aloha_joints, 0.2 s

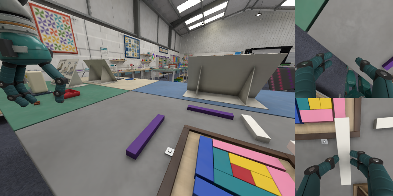R joints 104 94 -108 127 -85 66 -107, 342 -333 78, 0 1 -100, 92 -40 0, 24, tips 0 -20 145, 12 22 147, -12 22 147. L joints 82 84 -69 112 -82 85 -28, 415 317 132, 1 0 -100, 26 -96 0, 57, tips 0 38 145, 12 -36 147, -12 -37 147. Torso joints 483. Base. Camera 201 11 220, 94 11 -33, 11 -99 0
[1.436, 1.468, -1.213, 1.957, -1.425, 1.489, -0.490, 0.45, 0.000, 0.038, 0.145, 0.012, -0.036, 0.147, -0.012, -0.037, 0.147, 1.814, 1.640, -1.884, 2.217, -1.477, 1.153, -1.863, 0.19, 0.000, -0.020, 0.145, 0.012, 0.022, 0.147, -0.012, 0.022, 0.147, 0.483, 0.000, 0.000, 0.000]

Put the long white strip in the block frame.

[1.436, 1.469, -1.212, 1.958, -1.424, 1.488, -0.490, 0.46, 0.000, 0.038, 0.146, 0.012, -0.037, 0.147, -0.012, -0.037, 0.147, 1.814, 1.519, -1.849, 2.171, -1.460, 1.151, -1.787, 0.08, 0.000, -0.009, 0.142, 0.012, 0.012, 0.144, -0.012, 0.013, 0.145, 0.482, 0.000, 0.000, 0.000]
